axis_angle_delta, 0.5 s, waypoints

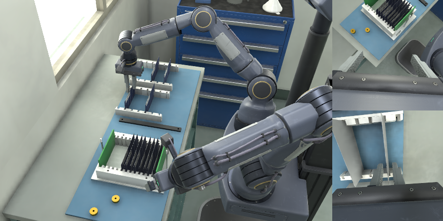R 603 -227 95, 0 0 -100, 100 -1 0, 20. L 310 351 272, 33 -42 -85, -79 -61 0, 110. Base. Camera 197 908 1058, 16 -72 -68, -98 -22 0

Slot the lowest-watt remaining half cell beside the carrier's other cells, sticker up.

right position: 0.0 0.1 -1.6; rotation: -0.70 -0.64 -0.32 0.2; gripper: 0.0
left position: 0.0 0.0 0.0
base: 0.0 0.0 0.0
